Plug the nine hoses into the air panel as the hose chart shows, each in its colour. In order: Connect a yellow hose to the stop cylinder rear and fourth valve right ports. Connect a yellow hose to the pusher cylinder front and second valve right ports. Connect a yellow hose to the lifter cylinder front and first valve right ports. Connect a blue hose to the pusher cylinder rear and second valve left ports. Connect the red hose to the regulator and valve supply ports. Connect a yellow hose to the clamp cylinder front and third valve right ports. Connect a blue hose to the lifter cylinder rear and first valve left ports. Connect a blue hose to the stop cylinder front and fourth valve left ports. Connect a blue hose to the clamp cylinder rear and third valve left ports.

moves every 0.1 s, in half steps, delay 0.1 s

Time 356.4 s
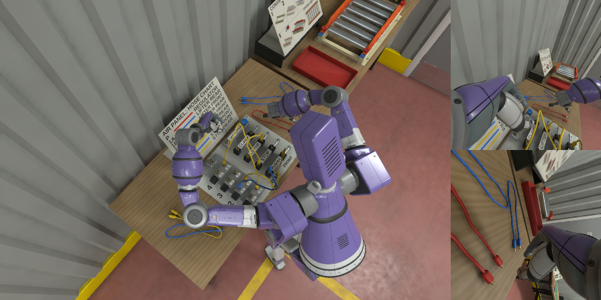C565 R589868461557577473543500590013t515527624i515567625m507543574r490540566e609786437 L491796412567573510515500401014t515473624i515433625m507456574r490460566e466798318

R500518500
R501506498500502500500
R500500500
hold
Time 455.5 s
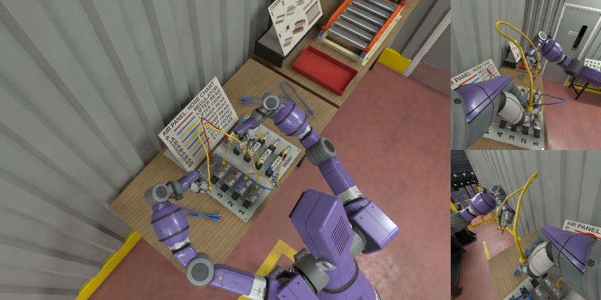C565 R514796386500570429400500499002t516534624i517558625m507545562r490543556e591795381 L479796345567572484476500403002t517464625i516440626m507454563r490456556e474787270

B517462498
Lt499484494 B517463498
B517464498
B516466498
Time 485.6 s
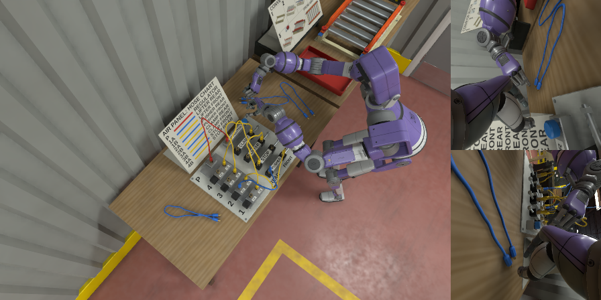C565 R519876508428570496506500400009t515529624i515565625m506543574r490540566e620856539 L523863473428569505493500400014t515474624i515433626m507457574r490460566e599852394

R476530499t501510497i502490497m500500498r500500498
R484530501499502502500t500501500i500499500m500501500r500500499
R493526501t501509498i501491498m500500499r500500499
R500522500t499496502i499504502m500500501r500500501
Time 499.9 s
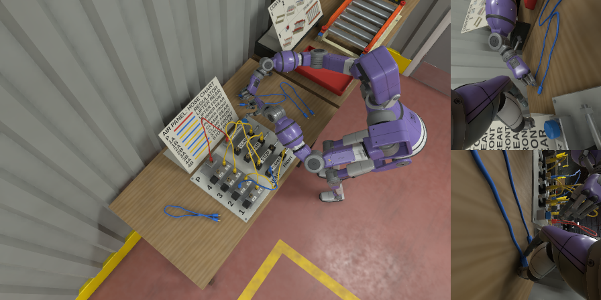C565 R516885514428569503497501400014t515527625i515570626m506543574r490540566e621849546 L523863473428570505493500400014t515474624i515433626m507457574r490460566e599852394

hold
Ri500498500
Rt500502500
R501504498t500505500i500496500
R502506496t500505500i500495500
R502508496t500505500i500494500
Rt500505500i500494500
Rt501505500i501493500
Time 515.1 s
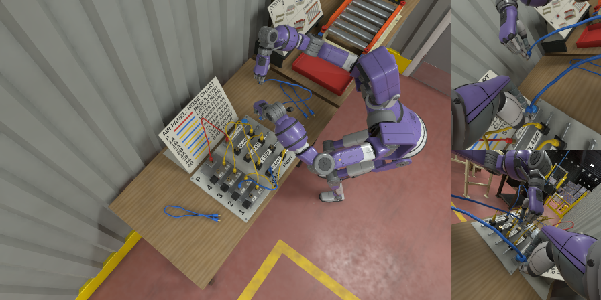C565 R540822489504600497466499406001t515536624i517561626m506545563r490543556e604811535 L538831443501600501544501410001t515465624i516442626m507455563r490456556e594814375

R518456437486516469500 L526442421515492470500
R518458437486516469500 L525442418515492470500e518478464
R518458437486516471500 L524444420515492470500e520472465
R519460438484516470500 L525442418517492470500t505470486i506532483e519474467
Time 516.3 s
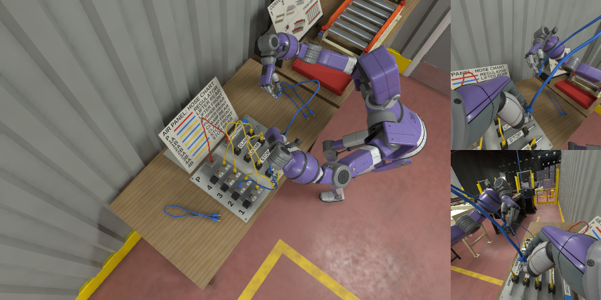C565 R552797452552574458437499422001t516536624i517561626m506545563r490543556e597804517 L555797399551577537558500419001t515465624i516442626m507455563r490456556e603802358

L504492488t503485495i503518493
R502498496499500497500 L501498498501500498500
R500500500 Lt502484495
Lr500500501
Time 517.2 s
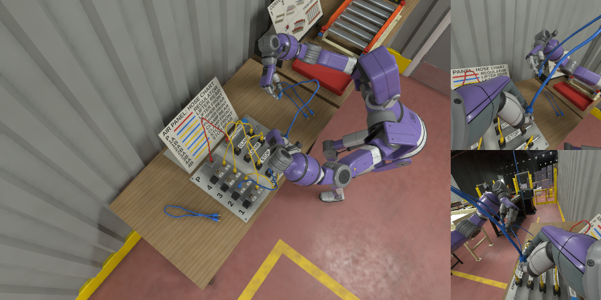C565 R553795450553572456436500423001t517536624i517561626m506545563r490543556e596804516 L556795397553576538559500419003t516466624i516442626m507454562r490456556e603801358

hold
hold
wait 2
Lt500483494i503517494
hold
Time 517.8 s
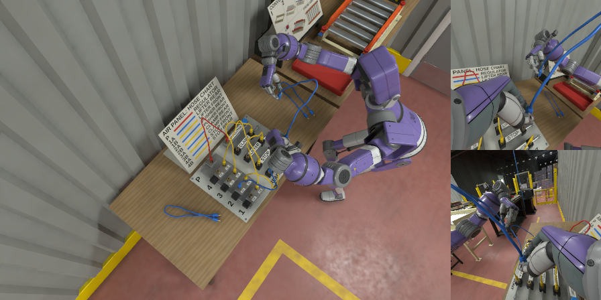C565 R553795450553572456436500423001t517536624i517561626m506545563r490543556e596804516 L555795397553576538559500419003t516466624i516442626m507454562r490456556e603801358

B501501500
B502505499
B504510497
B507516495
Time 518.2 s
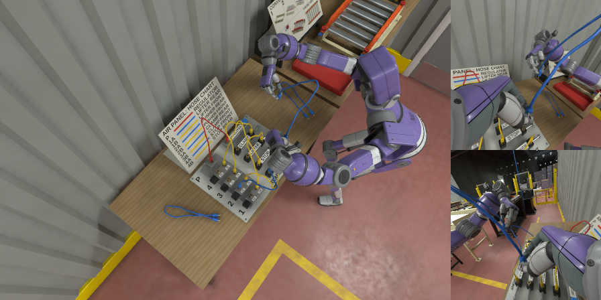C565 R552795450553572456436500423001t517536624i517561626m506545563r490543556e596804516 L555795396553576538558500419003t515466624i516442626m507454562r490456556e603801357

B510521493
B512525492
B514529491
B515532490
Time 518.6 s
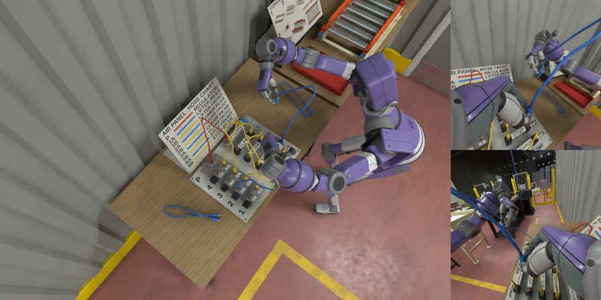C565 R548795443552572455434500425001t517536624i517561626m506545563r490543556e593804509 L549795390554576537557500418003t515466624i516442626m507454562r490456556e597801351

B516535489
B517536489
B518537488
B517537488
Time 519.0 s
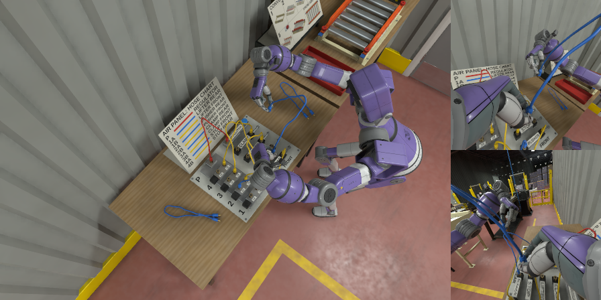C565 R540795433551572453432500427001t517536624i517561626m506545563r490543556e588804498 L540795380555576535554500416003t515466624i516442626m507454562r490456556e587801339

B517537488
B517535489
B516533490
B514530491
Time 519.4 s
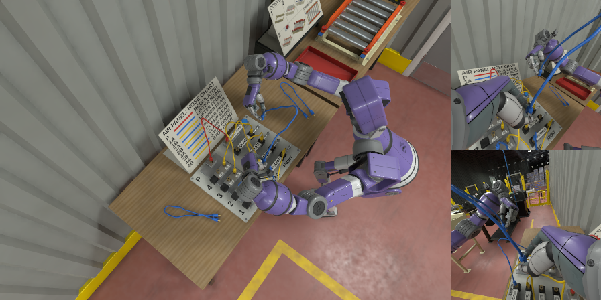C565 R532795423549572451430500429001t517536624i517561626m506545563r490543556e582804486 L530796370556576533551500414003t515466624i516442626m507454562r490456556e575801328

B512526492
B510522493
Rt502516495 B508517495
B505512497
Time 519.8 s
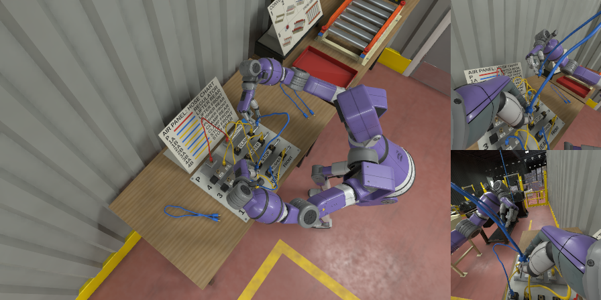C565 R526796416548572450428500431001t517536624i517561626m506545563r490543556e577804478 L523796363557576532549500413003t515466624i516442626m507454562r490456556e567801319

R501500503 B503506498
hold
hold
hold
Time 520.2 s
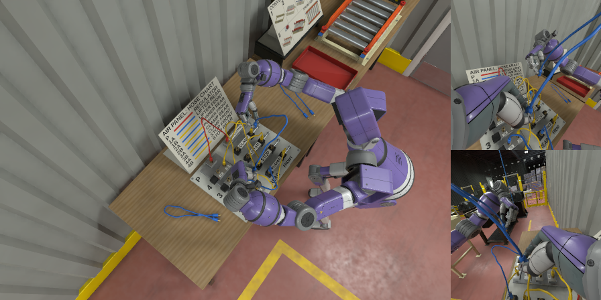C565 R525796415548572450428500431001t516536625i517561626m506545563r490543556e576804475 L521796362557576532549500413003t515466624i516442626m507454562r490456556e564801317

hold
hold
hold
hold
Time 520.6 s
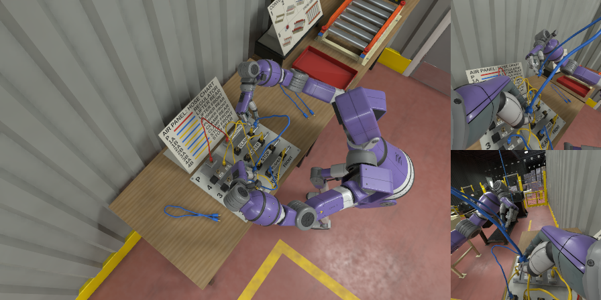C565 R525796415548572450428500431001t516536625i517561626m506545563r490543556e576804476 L521796362557576532549500413003t515466624i516442626m507454562r490456556e564801317

hold
hold
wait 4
R500506500500504500500 L500506500
R500516500500512500500 L501516498501498498500
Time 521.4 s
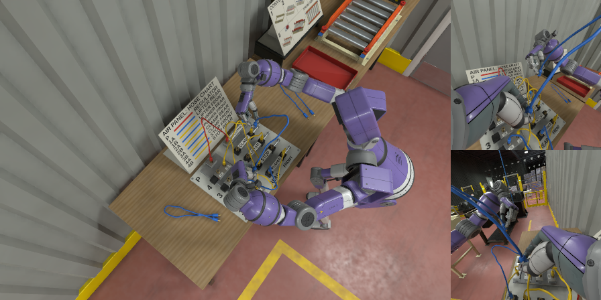C565 R525796415548572450428500431001t516536625i517561626m506545563r490543556e576804475 L521795362557576532549500413003t515466624i516442626m507454562r490456556e564801317

R499528502501520498500 L501528498503496499500
R499540502501528498500 L500540496503494499500
R502546501498534499500 L500546496504492497500
R502552501498538499500 L500552496504492497500
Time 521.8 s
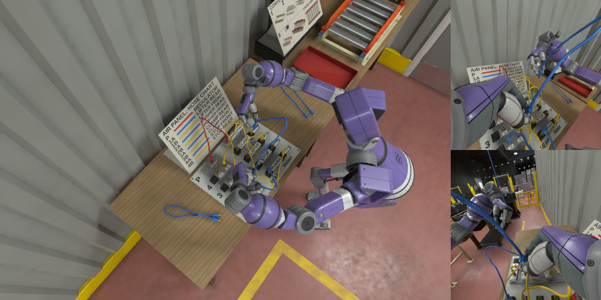C565 R525801415541572445419501441001t516536625i517561626m506545563r490543556e578810482 L521801361557575534551501414003t515466624i516442626m507454562r490456556e565806313

R502552501499538497500 L502552496504492497500
R501554498501538498500 L500554496504492497500
R501554498501538498500 L501554494504492497500
R503552499499538497500e532518538 L501554494503492499500
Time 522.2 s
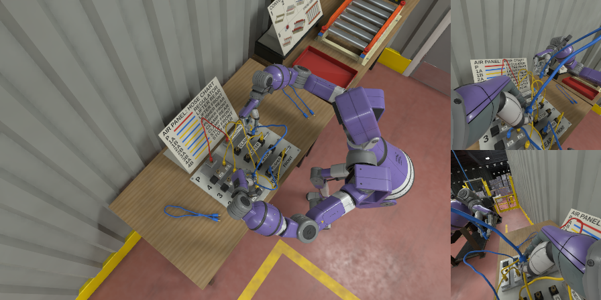C565 R524812414525572435406502466001t516536625i517561626m506545563r490543556e585819493 L522812361556573539556501417003t515466624i516442626m507454562r490456556e568815307

R503552499499538497500 L500552496503492499500
R501554498501540498500 L500554496505492498500e521528475
R501554498501540498500 L500554496505494498500e523526476
R501554498501540498500 L500556496504494497500
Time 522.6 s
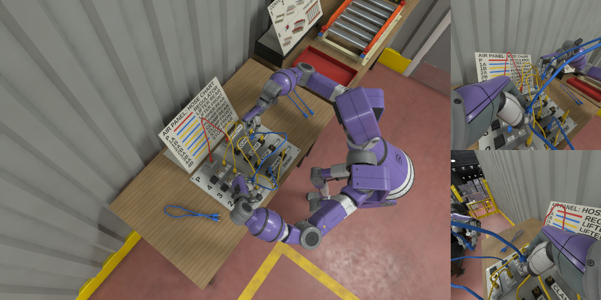C565 R524823414507572431400503494001t516536625i517561626m506545563r490543556e591822499 L522823360554571544561503421003t515466624i516442626m507454562r490456556e573822301

R501554498501538498500t501516494 L502552496504492497500
R501554498501538498500 L501554494504492497500t503484494i503518493
R502554496499538497500 L501554494503492499500
R500554496499538497500 L500554496503492499500
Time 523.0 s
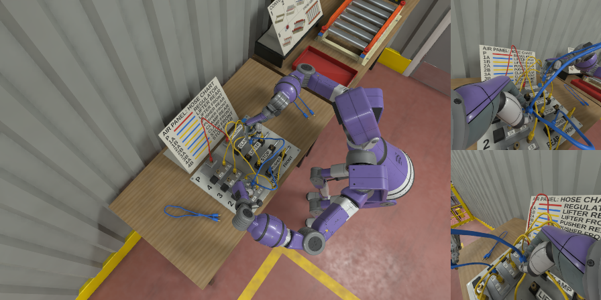C565 R523835414488572432403504522001t515536624i517561626m506545563r490543556e592827500 L522835359553569549565504424003t515466624i516442626m507454562r490456556e577828297

R500554496501536498500 L501554498503492499500
R500556496501530498500 L501556498504494497500
R501556498500522500500t502516494e497528487 L500556496
R501560498500514500500e504528493 L499558497500498500500
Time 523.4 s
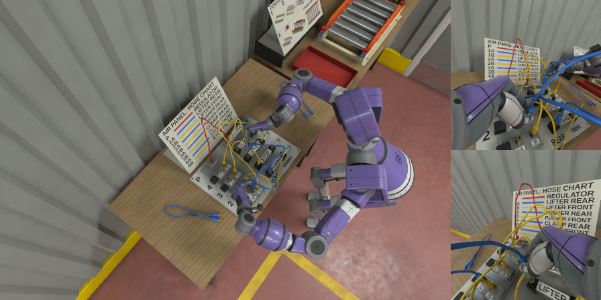C565 R523846413472572437411506546001t514536624i517561625m506545563r490543556e590833497 L522846359551567553569505427003t516466624i516442626m507454562r490456556e581833295

R500556500t503518493i502481493 L500554500500498500500
R500552500t504521492i503478491 L500550500
R502540501t504524490i504474489 L500538500
R503526499t504527488i505471487 L500524500
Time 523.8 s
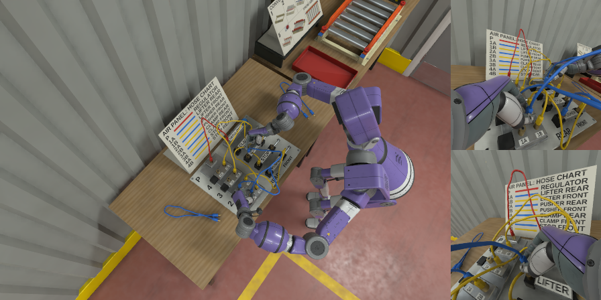C565 R522858413468572439414506551001t514537624i516561626m506545563r490543556e592839496 L522857358551567554570505428003t516466624i516442626m507454562r490456556e583837295

Rt505530486i505468485 L500510500
R500504500t506533484i506466482
hold
Ri506466482
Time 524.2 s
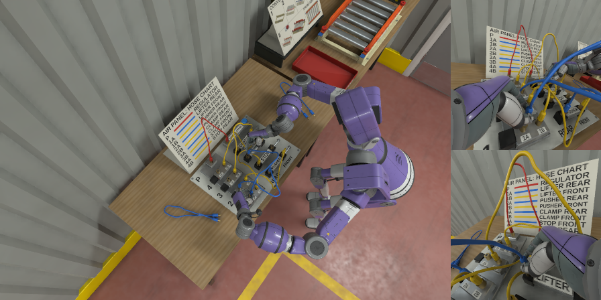C565 R523861413468572439414506551000t512538624i516560626m506545563r490543556e592841496 L522861358551567554570505428003t516466624i516442626m507454562r490456556e583839295

Ri506465482
hold
hold
hold
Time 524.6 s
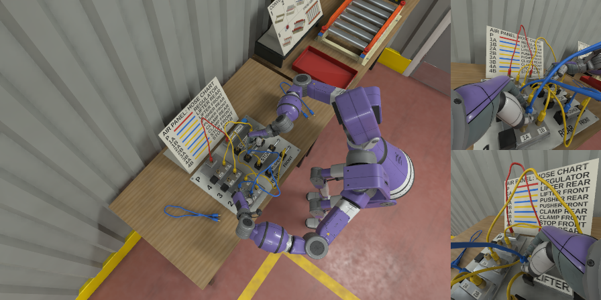C565 R523861413469572439414506551000t511538624i516560626m506545563r490543556e592841496 L522861358551567554570505428003t516466624i516442626m507454562r490456556e583839295

hold
hold
hold
hold
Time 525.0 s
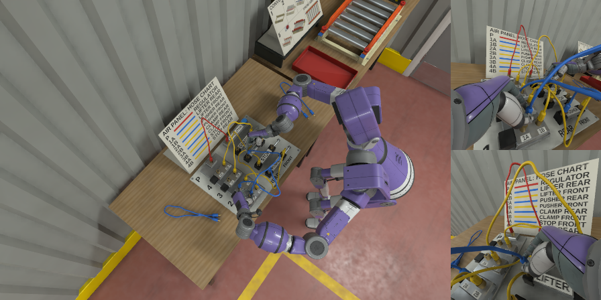C565 R523861413469572439414506551000t510538624i517560626m506545563r490543556e592841496 L522861358551567554570505428003t516466624i516442626m507454562r490456556e583839295

hold
hold
hold
Lt501483494
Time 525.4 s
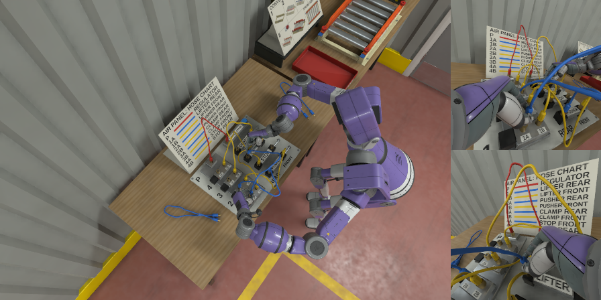C565 R523861413468572439414506551000t510538623i517560626m506545563r490543556e592841496 L522861358551567554570505428003t516466624i516442626m507454562r490456556e583839295

Rt509529487i505469485
Rt508525490i504473488
Rt507517494i502481493m500501499r500500499
Rt506510497i501488496
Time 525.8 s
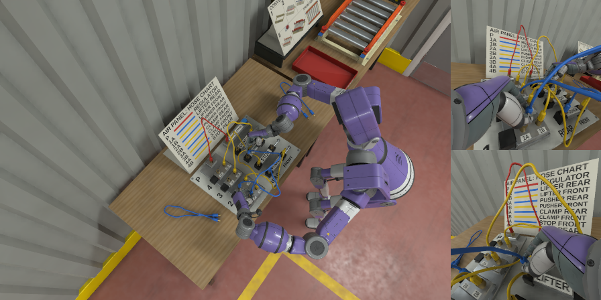C565 R523861413468572439414506551000t510538624i516560626m506545563r490543556e592841496 L522861358551567554570505428003t515466624i516442626m507454562r490456556e583839295

Rt506509498m500500499
Ri502488497
Ri502489497m500499501
Rt503510497
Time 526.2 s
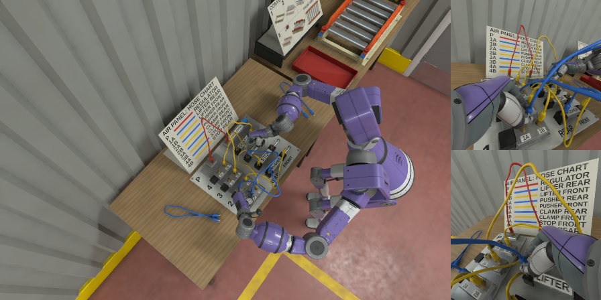C565 R523861413468572439414506551002t513536625i516561626m506545562r490543555e593841496 L522861358551567554570505428003t515466624i516442626m507454562r490456556e583839295

Rr500500501
hold
hold
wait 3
R500500500497500501500
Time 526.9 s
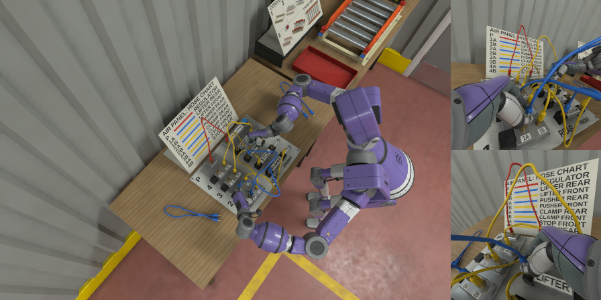C565 R523861413468572439414506551001t513536624i516561626m506545563r490544556e593841496 L522861358551567554570505428003t515466624i516442626m507454562r490456556e583839295

R499502502493500501500
R498506504487500503500
R498506504485502504500t502510497i501488496m500500501r500499500
R499506502486502502500t503512496i502486495
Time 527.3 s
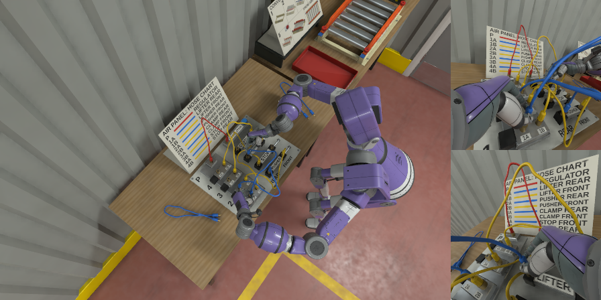C565 R522861413468569435414507550001t513536624i516561626m506545563r490544556e594842497 L522861358551567554570505428003t515466624i516442626m507454562r490456556e583839295

R499504502488500501500t503514496i502485495
Rt503516495i503483494
Rt503518494i503482493m500500499
R500502500t503519493i503480492
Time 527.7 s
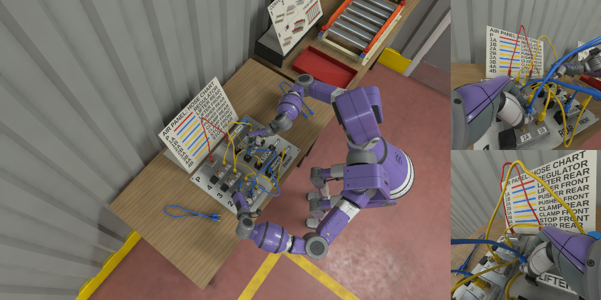C565 R522862413467564430414510550001t514536625i516560626m506545563r490543556e596844498 L522861358551567554570505428003t515466624i516442626m507454562r490456556e583839295

hold
Rr500501499
hold
hold
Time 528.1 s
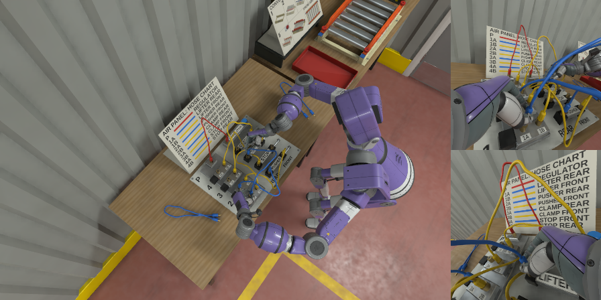C565 R522862413467564430414510550001t513536624i516560626m506545562r490543556e597844498 L522861358551567554570505428003t515466624i516442626m507454562r490456556e583839295

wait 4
R500504500 L502504501
R500506500 L501508503501500503500
R498508499497502501500 L501512503
R498510499496502500500e502500501 L501514503501500503500
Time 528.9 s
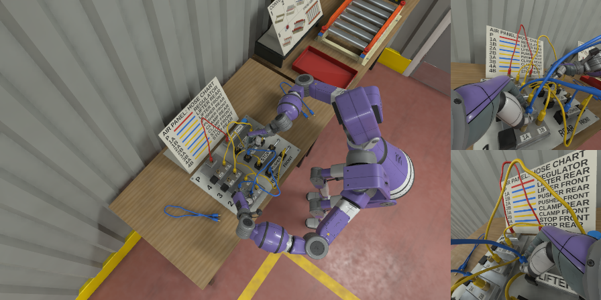C565 R522863413467564430414510550001t513536624i516560626m506545562r489544555e597844498 L522862359550567554570506428003t515466624i516442626m507454562r490456556e584839295

R500512500e503500504 L500514500501500503500
R499512502498500499500e504504502 L500512500
R500512500 L500510500502500501500
R500510500 L500508500
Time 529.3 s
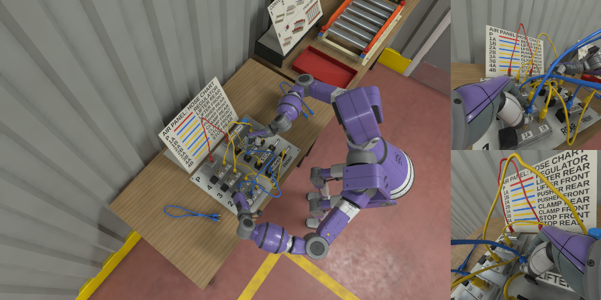C565 R522865413468563430414512550001t513536624i516560626m506545562r489544555e597845498 L522864359549568555569507428003t515466624i516442626m507454562r490456556e584840295

L500506500
R503506499 L500504500
L499504502
hold
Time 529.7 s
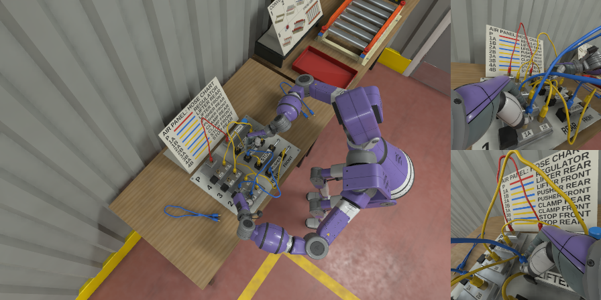C565 R522865413468563429414512550001t513536624i516560626m506545562r489544555e597845498 L522866359549567555569508428003t515466624i516442626m507454562r490456556e584841295

Lt502480493i504521492m499501501
Lt502477491i505524490
Lt502473489i504527487
R500504500 Lt502470487i503530485
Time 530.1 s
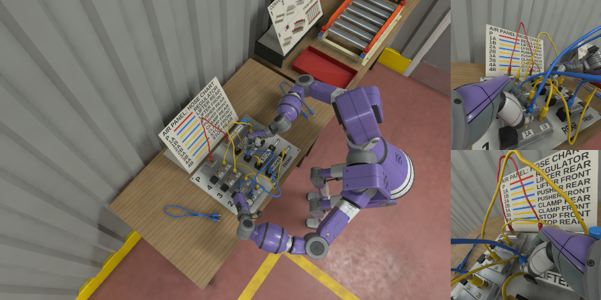C565 R522866413468563429414512550001t513536624i516560626m506545562r489544555e597845498 L522866359549568555569508428002t517466624i519442626m506455563r490456556e584841295

Lt503467485i507533483
Lt503466483i507534481
hold
hold
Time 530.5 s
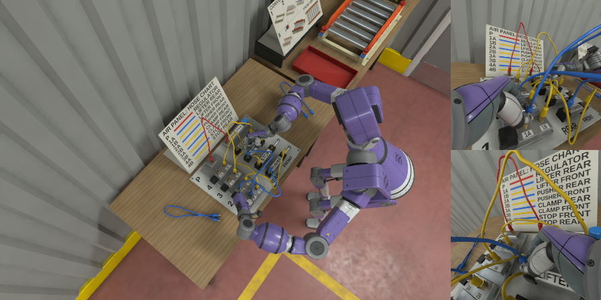C565 R522866413468563429414512550001t513536624i516560626m506545562r489544555e597845498 L522866359549567555569508428001t516465624i516443626m506455563r490456556e584841295

R501508498t504522492i504477491 L500504500t503468485i507534482
R501512498t505530487i506471486r500499501 L500508500e501496498
R503514499t505531486i506470485 L500512500t502470486i506532483
R502516501i505469485 L500512500
